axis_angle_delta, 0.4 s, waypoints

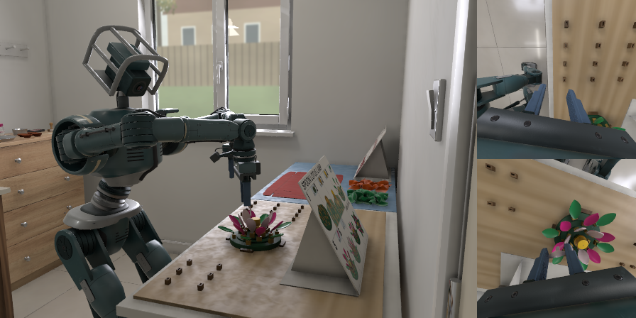R 507 -12 167, 3 4 -100, -62 79 2, 31. L 300 310 158, 0 0 -100, 100 -7 0, 41. Base. Camera 1065 -1068 496, -48 86 -17, 88 48 0

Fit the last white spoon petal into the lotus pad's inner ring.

right position: -0.6 5.6 0.2; rotation: 0.00 0.02 -1.00 49.1; gripper: 2.6
left position: 0.0 0.0 0.0
base: 0.0 0.0 0.0
